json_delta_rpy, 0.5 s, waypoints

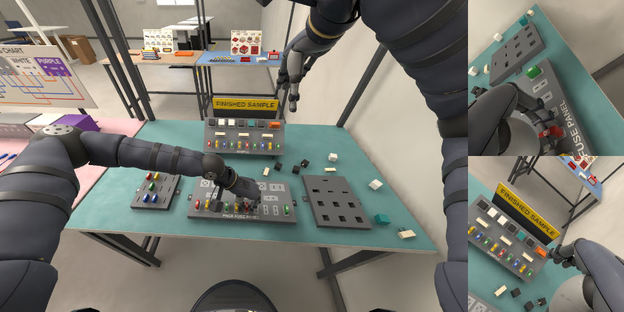R 492 -122 400, 0 0 -100, 100 0 0, 96, tips 15 -12 123, 21 106 124, 4 106 125, -13 107 122, -28 104 102. L 392 -45 45, 0 -1 -100, 0 100 -1, 3, tips 14 -37 124, 24 -54 125, 7 -55 124, -10 -43 56, -22 -42 51. Base. Head 0 45. Camera 129 1 556, 71 0 -71, 0 -100 0

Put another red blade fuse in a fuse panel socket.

{"right": {"position": {"x": 2.4, "y": -0.9, "z": -0.6}, "rotation": {"roll": 0.0, "pitch": 0.1, "yaw": 0.0}, "thumb": {"thumb_x": 0.0, "thumb_y": 0.1, "thumb_z": 0.0}}, "left": {"position": {"x": 0.1, "y": 1.4, "z": 0.7}, "rotation": {"roll": 0.5, "pitch": 0.4, "yaw": -0.1}, "grip": 0.00, "thumb": {"thumb_x": 4.1, "thumb_y": -29.8, "thumb_z": -13.7}, "index": {"index_x": -3.8, "index_y": 14.0, "index_z": -6.3}, "middle": {"middle_x": -1.1, "middle_y": 12.8, "middle_z": -6.3}, "ring": {"ring_x": -0.9, "ring_y": 0.1, "ring_z": 0.3}, "little": {"little_x": 0.3, "little_y": 0.0, "little_z": -0.1}}}
